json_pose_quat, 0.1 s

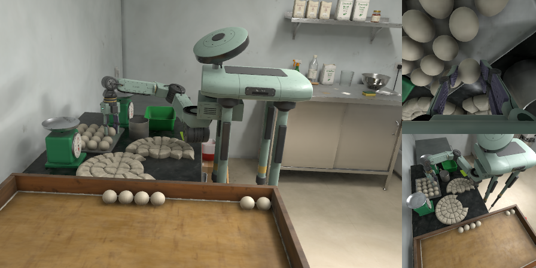R 668 -149 56, -2 12 -99, -70 -71 -7, 45. Base. Camera 216 1521 717, -1 -93 -36, -100 -1 6
{"arm": {"position": [0.668, -0.149, 0.056], "rotation": [0.051, -0.924, 0.378, 0.033], "gripper": 0.045}, "base": [0.000, 0.000, 0.000]}

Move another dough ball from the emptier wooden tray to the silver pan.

{"arm": {"position": [0.670, -0.145, 0.037], "rotation": [0.051, -0.924, 0.377, 0.032], "gripper": 0.044}}
